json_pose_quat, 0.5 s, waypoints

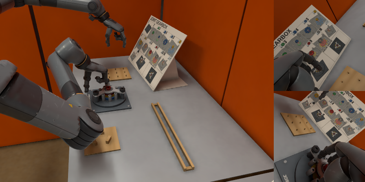R 455 105 76, 0 -1 -100, 99 13 0, 61, tips 16 -6 123, 28 99 125, 6 44 75, -13 40 66. L 659 320 164, 0 0 -100, -82 58 0, 45, tips 16 -4 124, 27 -88 125, 6 -44 75, -13 -41 67. Base. Camera 172 -708 559, 44 73 -52, 86 -51 0
{"right": {"position": [0.455, 0.105, 0.076], "rotation": [0.004, 0.659, 0.752, -0.006], "gripper": 0.061, "thumb": [0.016, -0.006, 0.123], "index": [0.028, 0.099, 0.125], "middle": [0.006, 0.044, 0.075], "ring": [-0.013, 0.040, 0.066]}, "left": {"position": [0.659, 0.320, 0.164], "rotation": [0.001, -0.460, 0.888, -0.001], "gripper": 0.045, "thumb": [0.016, -0.004, 0.124], "index": [0.027, -0.088, 0.125], "middle": [0.006, -0.044, 0.075], "ring": [-0.013, -0.041, 0.067]}, "base": [0.000, 0.000, 0.000]}

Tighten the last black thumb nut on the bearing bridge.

{"right": {"position": [0.465, 0.111, 0.100], "rotation": [0.005, 0.562, 0.827, -0.006], "thumb": [0.017, -0.005, 0.123], "index": [0.028, 0.098, 0.125]}, "left": {"position": [0.660, 0.320, 0.164], "index": [0.028, -0.088, 0.125]}}
